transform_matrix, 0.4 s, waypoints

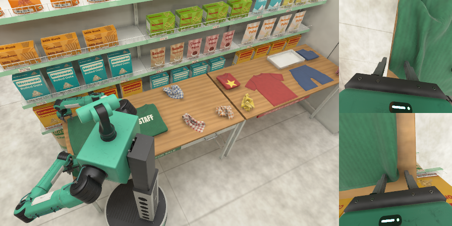R 724 -397 817, -1 -5 -100, 77 63 -4, 51. L 435 20 818, 0 0 -100, -77 -64 0, 50. Base. Camera -352 520 2359, 12 -62 -77, -97 -24 4
right matrix: -0.633 0.774 -0.008 0.724 0.774 0.632 -0.049 -0.397 -0.033 -0.037 -0.999 0.817; gripper: 0.051
left matrix: 0.637 -0.771 0.001 0.435 -0.771 -0.637 0.002 0.020 -0.001 -0.002 -1.000 0.818; gripper: 0.050
base: 0.000 0.000 0.000

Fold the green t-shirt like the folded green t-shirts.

right matrix: -0.639 0.769 -0.006 0.720 0.768 0.638 -0.050 -0.402 -0.034 -0.036 -0.999 0.815; gripper: 0.035
left matrix: 0.637 -0.771 -0.003 0.431 -0.771 -0.637 -0.008 0.016 0.004 0.007 -1.000 0.816; gripper: 0.034
